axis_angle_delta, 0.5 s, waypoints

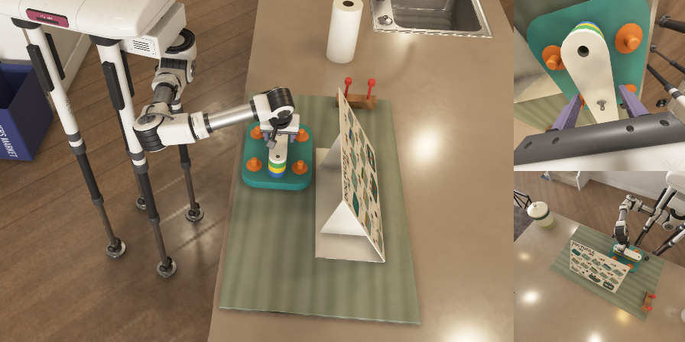R 635 -135 122, -8 33 -94, -97 -23 0, 68. Base. Camera 907 -1192 1226, -20 62 -76, 95 32 1

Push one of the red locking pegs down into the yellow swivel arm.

position: 0.2 1.5 4.7; rotation: -0.98 -0.19 0.01 2.8; gripper: 7.1
base: 0.0 0.0 0.0
